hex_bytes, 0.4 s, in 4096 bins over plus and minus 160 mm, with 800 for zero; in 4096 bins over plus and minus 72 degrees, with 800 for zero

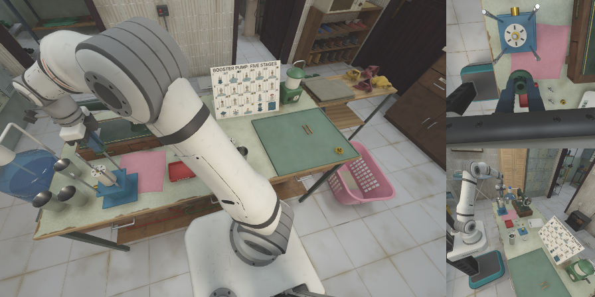R -421 470 352, -1 100 0, -26 0 97, 17. Base. Camera 801, 0 81 58, 100 0 0

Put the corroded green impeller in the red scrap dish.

3F38489E8800800800FF3800800800
